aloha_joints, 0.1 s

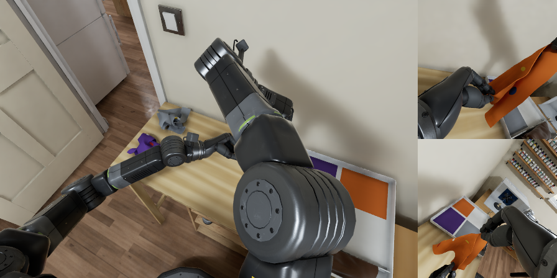R joints 127 -10 -132 52 107 -108 121, 552 -82 1167, 4 -17 -99, 15 -97 17, 0, tips 16 41 125, 25 51 126, 7 45 124, -10 43 56, -22 41 51. L joints 43 27 -45 99 52 -37 72, 547 -19 997, 3 -92 -40, -100 -3 0, 0, tips 15 -39 125, 25 -48 125, 7 -49 126, -10 -42 56, -22 -41 51. Torso joints 312. Base. Camera 182 -123 1613, 50 31 -81, 47 -88 -5
[0.746, 0.480, -0.783, 1.722, 0.906, -0.646, 1.255, 0.00, 0.015, -0.039, 0.125, 0.025, -0.048, 0.125, 0.007, -0.049, 0.126, -0.010, -0.042, 0.056, -0.022, -0.041, 0.051, 2.214, -0.171, -2.296, 0.906, 1.871, -1.893, 2.118, 0.00, 0.016, 0.041, 0.125, 0.025, 0.051, 0.126, 0.007, 0.045, 0.124, -0.010, 0.043, 0.056, -0.022, 0.041, 0.051, 0.312, 0.000, 0.000, 0.000]

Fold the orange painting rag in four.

[0.799, 0.525, -0.791, 1.746, 0.938, -0.726, 1.243, 0.00, 0.016, -0.054, 0.120, 0.022, -0.042, 0.123, 0.006, -0.042, 0.123, -0.010, -0.043, 0.056, -0.021, -0.042, 0.051, 2.236, -0.088, -2.210, 1.075, 1.778, -1.829, 2.124, 0.00, 0.016, 0.055, 0.119, 0.022, 0.044, 0.124, 0.006, 0.040, 0.122, -0.010, 0.043, 0.056, -0.021, 0.041, 0.052, 0.312, 0.000, 0.000, 0.000]
